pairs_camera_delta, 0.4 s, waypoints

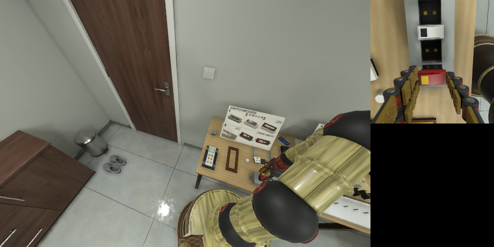R 529 350 832, 0 64 77, -32 73 -60, 44. Base. Camera 1742, 0 -64 -77

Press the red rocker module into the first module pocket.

position x=+0 y=+7 z=+6 rotation rx=-0.3 ry=+0.2 rz=+0.1 grip=-11 | base forward=+0 left=+0 turn_left=+0.0
